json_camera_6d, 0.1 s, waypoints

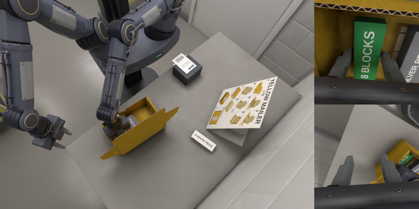R -360 138 765, 15 45 88, 29 -87 39, 44. L -170 149 955, 10 51 85, 82 -53 22, 51. Base. Camera 964, 0 -39 -92
{"right": {"position": [-0.360, 0.138, 0.765], "rotation": [-0.946, -0.194, 0.259, 0.287, -0.874, 0.393], "gripper": 0.044}, "left": {"position": [-0.170, 0.149, 0.955], "rotation": [-0.563, -0.677, 0.475, 0.820, -0.528, 0.219], "gripper": 0.051}, "base": [0.000, 0.000, 0.000]}

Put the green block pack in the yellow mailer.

{"right": {"position": [-0.360, 0.138, 0.764], "rotation": [-0.946, -0.194, 0.258, 0.287, -0.874, 0.393], "gripper": 0.045}, "left": {"position": [-0.169, 0.149, 0.955], "rotation": [-0.568, -0.673, 0.474, 0.817, -0.532, 0.224], "gripper": 0.053}, "base": [0.000, 0.001, 0.000]}
